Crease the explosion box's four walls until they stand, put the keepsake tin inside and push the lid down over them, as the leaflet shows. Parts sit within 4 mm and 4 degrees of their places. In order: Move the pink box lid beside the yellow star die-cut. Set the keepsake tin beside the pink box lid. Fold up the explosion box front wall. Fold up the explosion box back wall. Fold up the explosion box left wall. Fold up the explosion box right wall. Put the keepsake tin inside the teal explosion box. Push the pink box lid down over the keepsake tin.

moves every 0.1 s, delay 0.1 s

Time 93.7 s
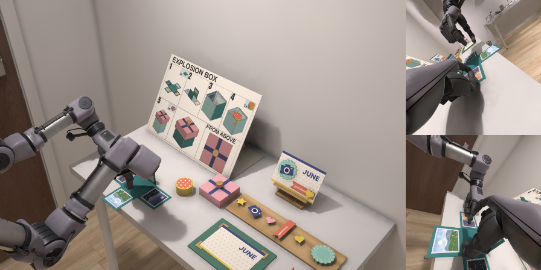C537 R438726507481596520466474590043t515507620i524587622m505543574r489540567l473537559e399715428 L423747539521596483426527561000t533422595i526390621m505460564r489463559l473464555e344703505

R476509487515491505500
R477509487515492504500
R475509487516492504500
R476508488514492504500 Li499506502
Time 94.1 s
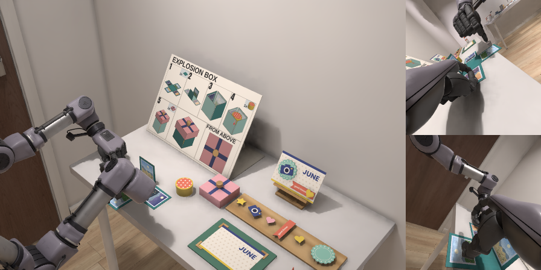C537 R426730502471587540456451575043t515507620i524587622m505543574r489540567l473537559e395721415 L423747539521596483426527561000t533422595i526390622m505460564r489463559l473464555e344703505

R480506491509495503500
R486503493
R492501496
hold
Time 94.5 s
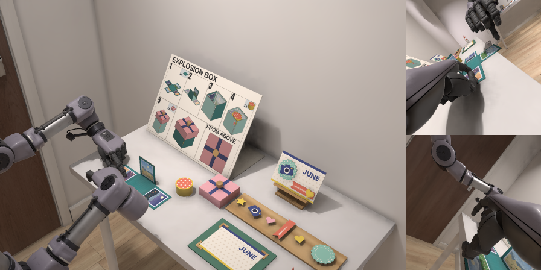C537 R417732498465580549453440564043t515507620i524587622m505543574r489540567l473537559e391723407 L423747539521596483426527561000t533422595i526390621m505460564r489463559l473464555e344703505

hold
hold
Ri499494502
hold
Ri499486498 Li499507502
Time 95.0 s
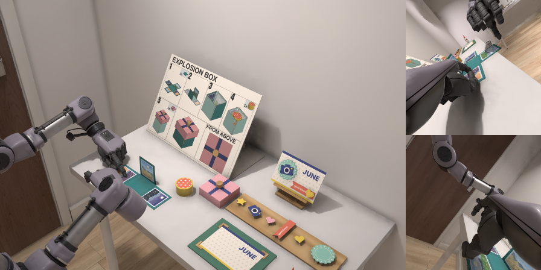C537 R417732498465580549453440564043t515507620i524586622m505543574r489540567l473537559e390724406 L423747539521596483426527561000t533422595i526389621m505460564r489463559l473464555e344703505

Ri499486498
Ri499486497
Ri499487496
Ri499487495
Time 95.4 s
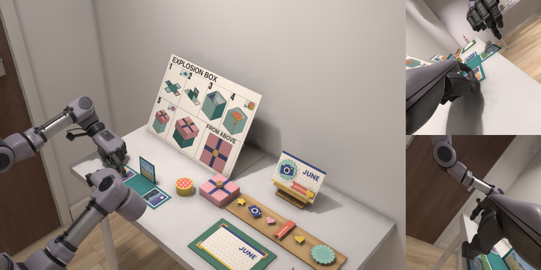C537 R417732498465580549453440565034t515507620i523569621m505543574r489540567l473537559e390723406 L423747539521596483426527561000t533422595i526390621m505460564r489463559l473464555e344703504

Ri499488495
Ri499488494
Ri499489493
Ri499489493
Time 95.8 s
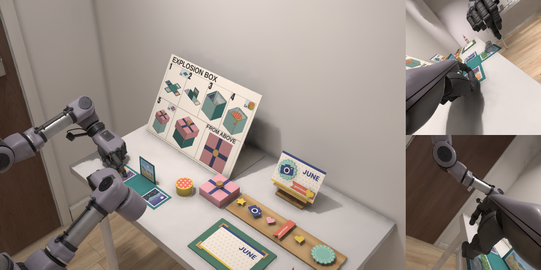C537 R417732498465580549453440565027t515506620i521553614m505543574r489540567l473537559e390723406 L423747539521596483426527561000t533422595i526390621m505460564r489463559l473464555e344703504

Ri499490492
R499503500i499490492
R499514500i499491491
R500524500i499492491
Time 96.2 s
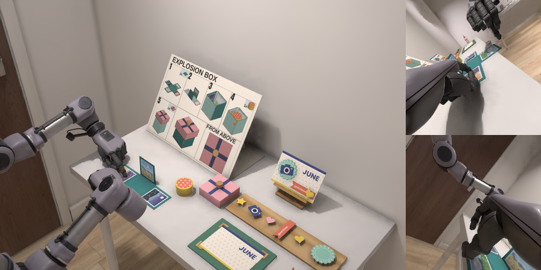C537 R417733498465580549453440565020t515507620i520539604m505543574r489540567l473537559e390724407 L423747539521596483426527561000t533422595i526390621m505460564r489463559l473464555e344703504

R502523502i500494491
R505515505i500496493
R509506509i500498494 Li499507502
R511499511i500499495
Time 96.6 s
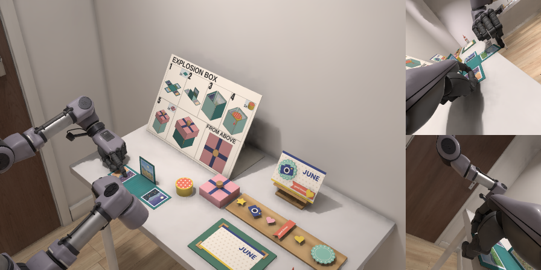C537 R418741499464580549453440564015t515507620i520531593m505543574r489540567l473537559e391723407 L423747539521596483426527561000t533422595i526390621m505460564r489463559l473464555e344703504

R507488507500500500500i500500496
R503479503i500500496
R503475503501500499500i500501496 Li499507502
R506473506503501499500i500501496
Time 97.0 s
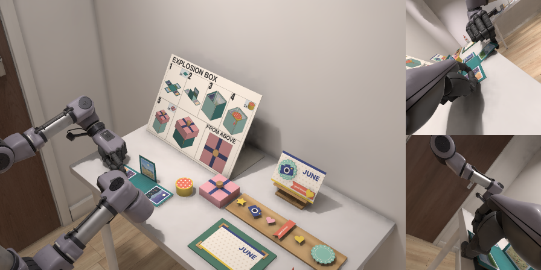C537 R421737502465580549453440565016t516506621i520530587m505543574r489540567l473537559e394722410 L423747539521596483426527561000t533422595i526390621m505460564r489463559l473464555e344703504

R509474508506501498500i500501496 Li499507503
R511477509507502498500i500501496 Li499508503
R512482512508503498500i500501496 Li499507503
R514486515508503497500i500501496
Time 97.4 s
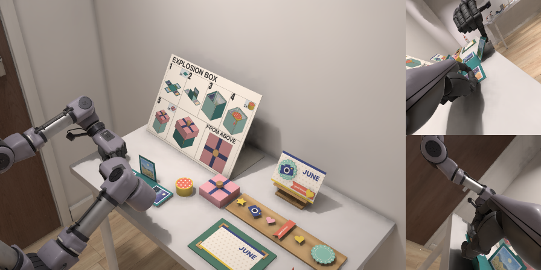C537 R424726506468577555453436561016t516506620i520531582m505543574r489540567l473537559e397721412 L423747539521596483426527561000t533422595i526390621m505460564r489463559l473464555e344703504

R515490515508502497500i500501496
R516493516508502497500i500501496
R517499515508503497500i500502496 Li499507502
R516504515508503496500i500502497
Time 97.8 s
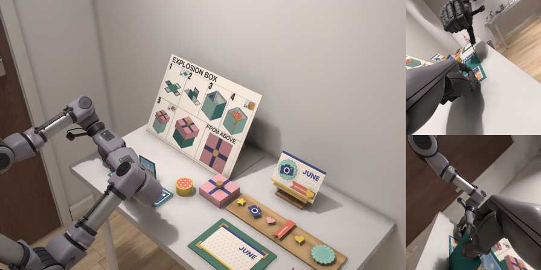C537 R430721512472572564452432556017t516506620i520532577m505543574r489540567l473537559e402719415 L423747539521596483426527561000t533422595i526390622m505460564r489463559l473464555e344703504

R513512513507502496500i500502497 Li499506502
R510518510507502496500
R505521506507502497500
R502520503506502497500
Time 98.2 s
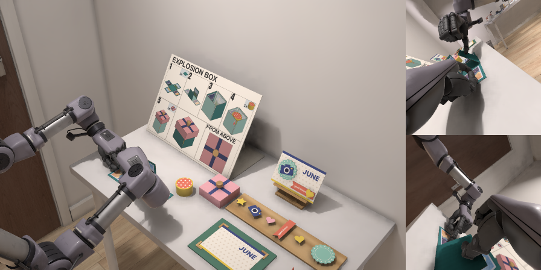C537 R437725519478565573450428549017t515507620i521535573m505543574r489540567l473537559e406717417 L423747539521596483426527561000t533422595i526390621m505460564r489463559l473464555e344703504

R500518501
R499515499501500499500
R498513498
R498511498
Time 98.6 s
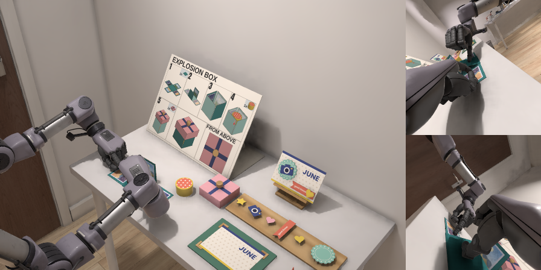C537 R438732520481561577449427545017t515507620i521535572m505543574r489540567l473537559e406717416 L423747539521596483426527561000t533422595i526390621m505460564r489463559l473464555e344703504

R498508499
R498507499
R498506500
R498504501500500501500
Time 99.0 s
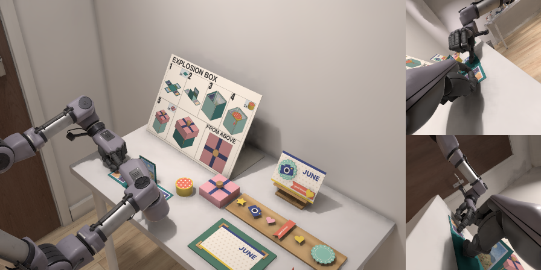C537 R438734520482561577448427545014t514510620i521535572m505543574r489540567l473537559e405718415 L423747539521596483426527561000t533422595i526390622m505460564r489463559l473464555e344703505

R501495504499500502500
R503486507497501503500 Li499505502
R505478507495501503500
R504475504494501504500
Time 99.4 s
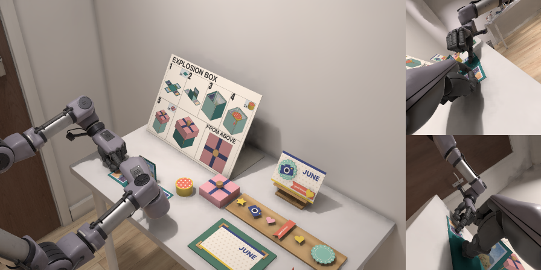C537 R438732521481563575450428548016t515508620i521535572m505543574r489540567l473537559e406717417 L423747539521596483426527561000t533422595i526390621m505460564r489463559l473464555e344703505

R500476500493501504500
R497477497494501503500
R499473499495501502500
R503473503496500502500
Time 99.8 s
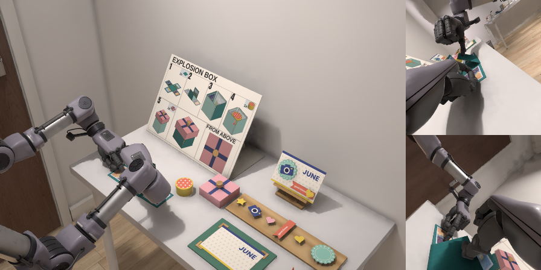C537 R439722521479569570454430555017t515507620i521535572m505543574r489540567l473537559e406716420 L423747539521596483426527561000t533422595i526390621m505460564r489463559l473464555e344703505

R503487503 Li499506502
R499507499
R493511492
R490504489
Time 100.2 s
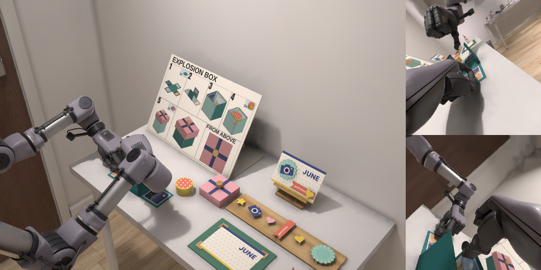C537 R439717522478571567455432558018t515507620i521535572m505543574r489540567l473537559e407715422 L423747539521596483426527561000t533422595i526390621m505460564r489463559l473464555e344703505

R491500490
R494500494 Li499506501
R497501497
hold
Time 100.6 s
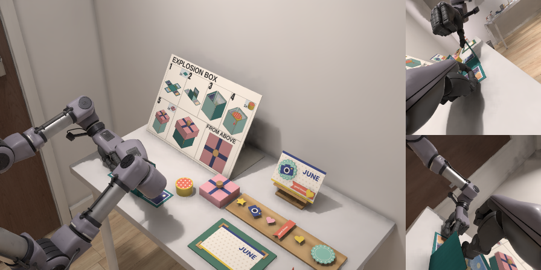C537 R436718518478571567455432558018t515507620i521535572m505543574r489540567l473537559e404717419 L423747539521596483426527561000t533422595i526390621m505460564r489463559l473464555e344703505

Li499508502
hold
R500498500
R501491500
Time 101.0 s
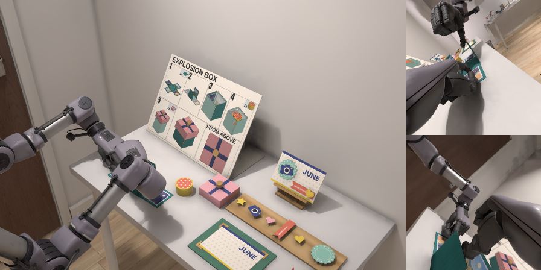C537 R436718518478571567455431557018t515507620i521535572m505543574r489540567l473537559e403717419 L423747539521596483426527561000t533422595i526391621m505460564r489463559l473464555e345703504

R504487500 Li499507503
R519499492496497501500
R534517482492493503500
R543523475491492504500
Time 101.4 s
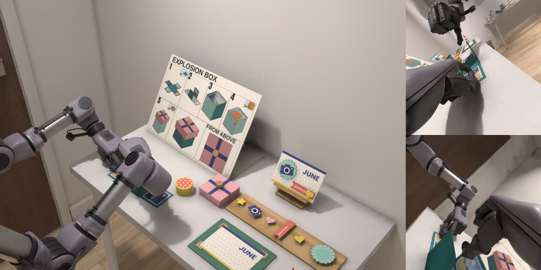C537 R439715517477572565455432558018t515507620i521535572m505543574r489540567l473537559e408716419 L423747539521596483426527561000t533422595i526390621m505460564r489463559l473464555e344703504

R543522475491492504500 Li499507503
R542523475491492504500
R539521477492492503500
R527516483495495501500
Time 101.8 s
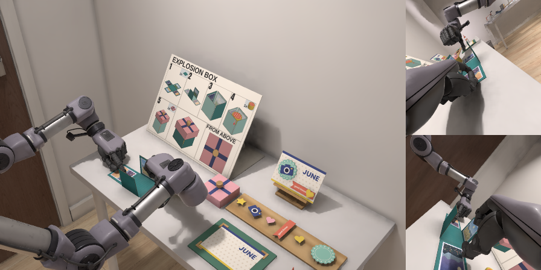C537 R459726505464578551451438561018t515507620i521535572m505543574r489540567l473537559e427706417 L423747539521596483426527561000t533422595i526390621m505460564r489463559l473464555e344703504

R516510490
R505505495499500500500 Li499506502
hold
hold
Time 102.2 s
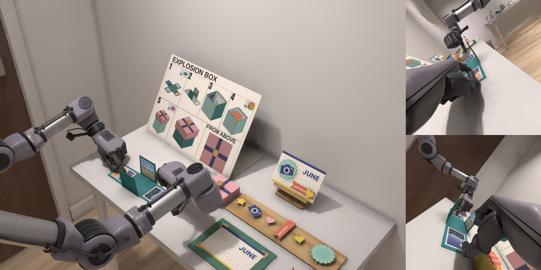C537 R465730501462579547449439561018t515507620i521535572m505543574r489540567l473537559e434699418 L423747539521596483426527561000t533422595i526390622m505460564r489463559l473464555e344703504

hold
R499510500
R499518500
R498517501
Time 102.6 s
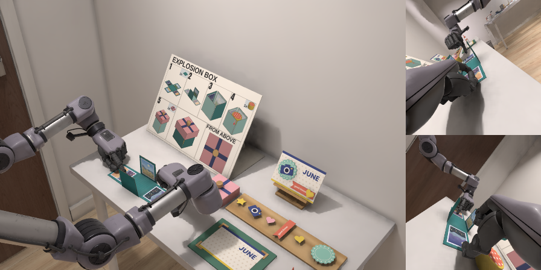C537 R465733501462580547449440561018t515507620i521535572m505543574r489540567l473537559e434699419 L423747539521596483426527561000t533422595i526390621m505460564r489463559l473464555e344703504

R497512502
R495506504
R494503504
hold
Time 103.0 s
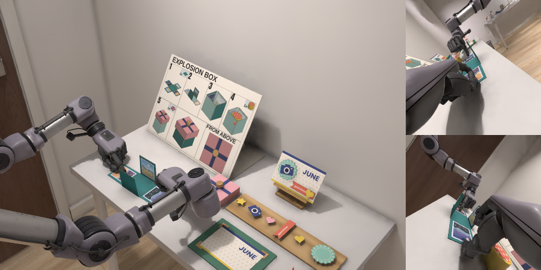C537 R464736503462580547449440561016t515508620i521535572m505543574r489540567l473537559e434699420 L423747539521596483426527561000t533422595i526390622m505460564r489463559l473464555e344703504

R497502501 Li499505502
R497499501
R497495502
R497490502
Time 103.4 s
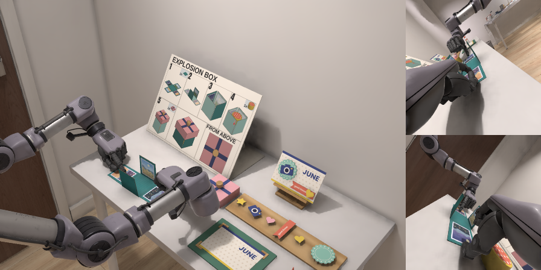C537 R463736503462580547449440562019t515506621i521535572m505543574r489540567l473537559e433699420 L423747539521596483426527561000t533422595i526390621m505460564r489463559l473464555e344703505

R497486502
R494482503
R492479505502500501500
R490478508504500502500
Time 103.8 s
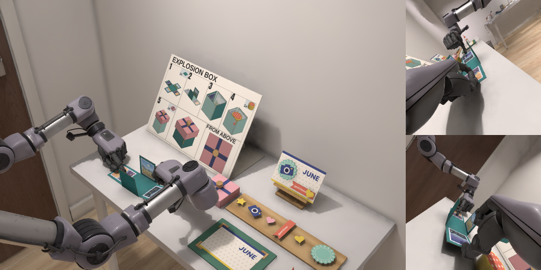C537 R462729504462580547449440562020t515505621i521535572m505543574r489540567l473537559e433700420 L423747539521596483426527561000t533422595i526390622m505460564r489463559l473464555e344703505

R488481510506500502500
R485484511507500502500 Li499505501
R482488512508500502500
R480492514508500502500
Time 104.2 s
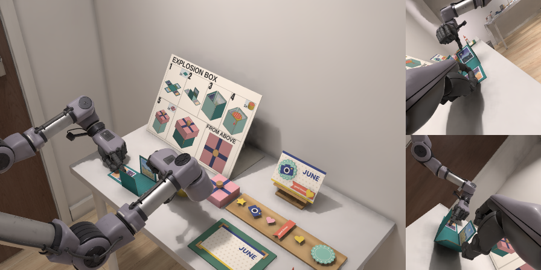C537 R458721508461576553450435557018t515506620i521535572m505543574r489540567l473537559e430702419 L423747539521596483426527561000t533422595i526391621m505460564r489463559l473464555e344703505

R478497515507499503500
R478502515507499503500 Li499505502
R479503513508499502500
R483504510508500501500
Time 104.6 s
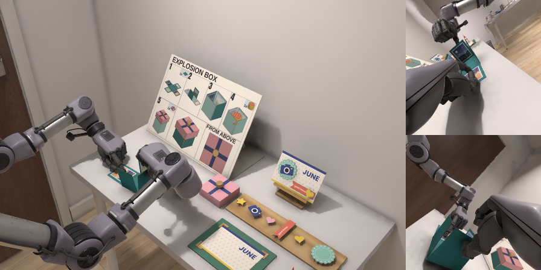C537 R451719514459570558451429551017t515507620i521535572m505543574r489540567l473537559e426705421 L423747539521596483426527561000t533422595i526390621m505460564r489463559l473464555e344703505

R484507510507500502500 Li499506502
R485512509507499502500
R487517506507499501500
R492520502506499501500
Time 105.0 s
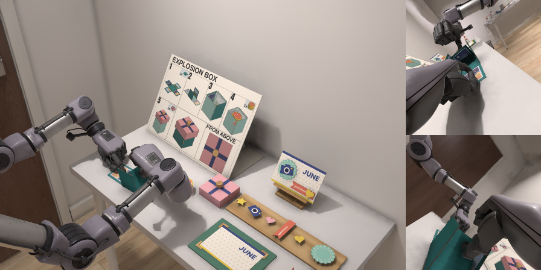C537 R443722519457562566452422541018t515507620i521535572m505543574r489540567l473537559e421707422 L423747539521596483426527561000t533422595i526390621m505460564r489463559l473464555e344703504

R495521499506499501500
R499519497
R501518495 Li499506503
R503515496500500500500
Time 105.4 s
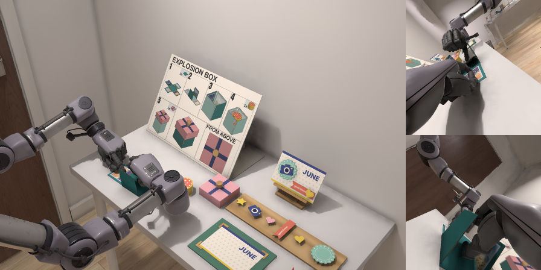C537 R441729519456557570453419535017t515507620i521535572m505543574r489540567l473537559e421707423 L423747539521596483426527561000t533422595i526390621m505460564r489463559l473464555e344703504

R504513496
R503509498
R500507499 Li500505502
hold
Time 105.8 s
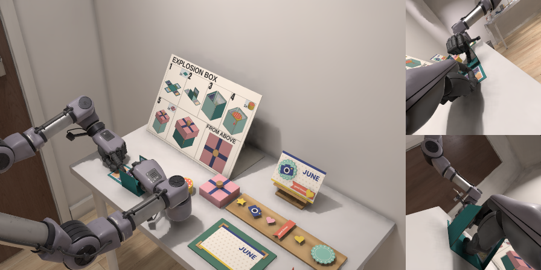C537 R443734518456556570453419535010t516514620i521535572m505543574r489540567l473537559e423706423 L423747539521596483426527561000t533422595i526390622m505460564r489463559l473464555e344703505

R497504501 Li500504501
R493495505499500500500 Li500504501
R489486509498501500500
R491478510496501499500 Li500505501
R498475506495501498500
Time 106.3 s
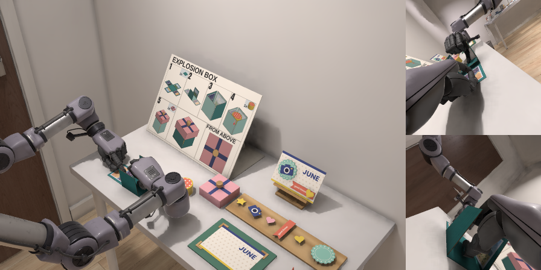C537 R441732519457558569452420537016t515508620i521535572m505543574r489540567l473537559e420708424 L423747539521596483426527561000t533422595i527389621m505460564r489463559l473464555e344703505

R504476502495501498500
R506477498496500498500 Li499506502
R505471497498500499500 Li499506503
R502467498 Li499507503
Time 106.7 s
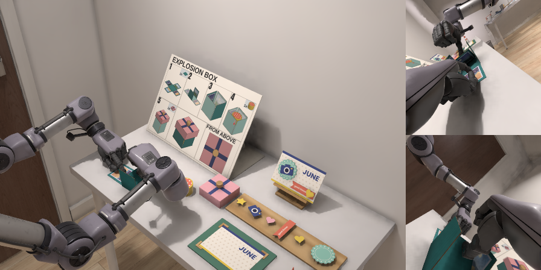C537 R442722521459564565450425543018t515507620i521535572m505543574r489540567l473537559e419708424 L423747539521596483426527561000t533422595i526390621m505460564r489463559l473464555e344703504

R500477499 Li499506503
hold
hold
Li499505502
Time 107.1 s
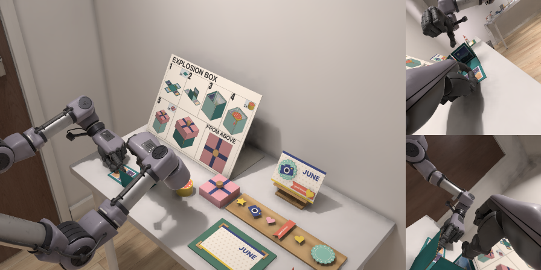C537 R443712520460565565450425544018t515507620i521535572m505543574r489540567l473537559e420707424 L423747539521596483426527561000t533422595i526390622m505460564r489463559l473464555e344703505

hold
Li499506501
hold
Li499505501
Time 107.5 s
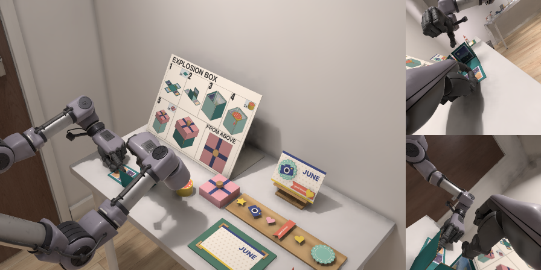C537 R442712520459565565450425544018t515507620i521535572m505543574r489540567l473537559e420707424 L423747539521596483426527561000t533422595i526390621m505460564r489463559l473464555e344703505

R499499500499501502500 Li499505502
R500497500498505507500 Li499506502
R500495500497508512500
R501496498496510514500
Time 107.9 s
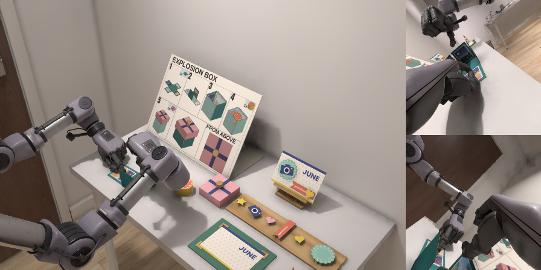C537 R442712520459564565453424545018t515507620i521535572m505543574r489540567l473537559e419708423 L423747539521596483426527561000t533422595i527389621m505460564r489463559l473464555e344703504

R501496498496510515500
R502500496496510515500 Li499507503
R504502495496510515500
R504503495496510514500 Li499507503
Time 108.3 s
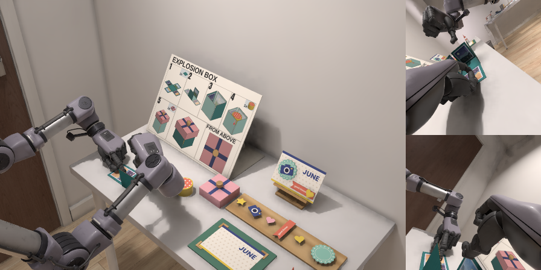C537 R443710520455559567479420556018t515507620i521535572m505543574r489540567l473537559e416712418 L423747539521596483426527561000t533422595i526390621m505460564r489463559l473464555e344703504

R504503495497510515500 Li499506502
R503504495497510515500
R503505495496510515500
R503505495496510514500
